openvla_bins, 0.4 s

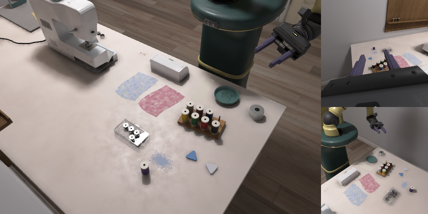R 320 -154 773, -84 52 -17, -54 -74 39, 54. Camera 1514, -4 -66 -75

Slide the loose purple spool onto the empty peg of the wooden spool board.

73 176 127 130 144 116 126
